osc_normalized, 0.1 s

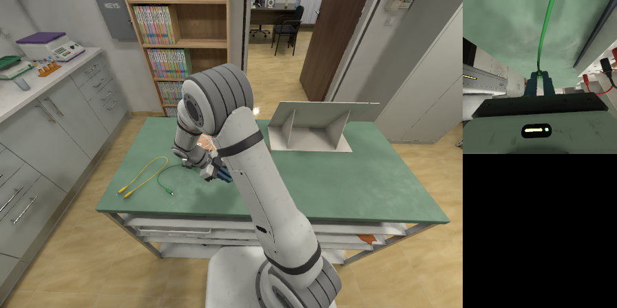R 425 161 73, -11 -70 -71, 99 -17 1, 11. Base. Head 0 48. Camera 2 150 690, 67 0 -74, 0 -100 0

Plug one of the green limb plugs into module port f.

[0.000, 0.000, 0.000, 0.000, 0.000, 0.000, 1.00, 0.000, 0.000, 0.000, 0.000, 0.000]
